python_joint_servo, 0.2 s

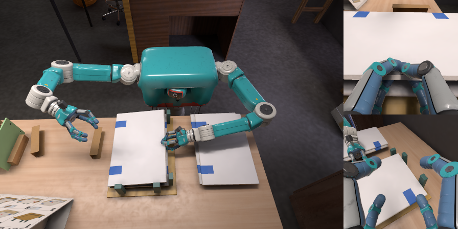R joints 63 102 -33 91 -27 65 -92, 473 -371 317, 45 79 -40, 47 -60 -65, 73, tips 0 -43 123, 43 0 123, 0 43 123, -44 0 123. L joints 87 42 -78 107 -62 16 -75, 420 -97 96, -1 -94 -35, -70 -24 67, 12, tips 0 3 120, 6 0 123, 0 -22 123, -23 0 123. Torso joints 331. Base. Camera 854 -97 955, -57 5 -82, 6 100 2
right.servo_j([1.097, 1.776, -0.577, 1.589, -0.466, 1.137, -1.613])
right.gripper.move(0.073)
right.move_thumb(0.000, -0.043, 0.123)
right.move_index(0.043, 0.000, 0.123)
right.move_middle(0.000, 0.043, 0.123)
right.move_ring(-0.044, 0.000, 0.123)
left.servo_j([1.513, 0.739, -1.354, 1.866, -1.088, 0.284, -1.314])
left.gripper.move(0.012)
left.move_thumb(0.000, 0.003, 0.120)
left.move_index(0.006, 0.000, 0.123)
left.move_middle(0.000, -0.022, 0.123)
left.move_ring(-0.023, 0.000, 0.123)
torso.move(0.331)
base.move(0.000, 0.000, 0.000)

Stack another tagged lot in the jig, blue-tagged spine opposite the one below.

right.servo_j([1.100, 1.773, -0.578, 1.588, -0.470, 1.138, -1.610])
right.move_ring(-0.043, 0.000, 0.123)
left.servo_j([1.546, 0.741, -1.379, 1.839, -1.043, 0.341, -1.330])
left.gripper.move(0.000)
left.move_thumb(0.000, -0.022, 0.097)
left.move_index(-0.035, -0.002, 0.074)
left.move_middle(0.005, 0.011, 0.100)
left.move_ring(0.013, 0.010, 0.096)
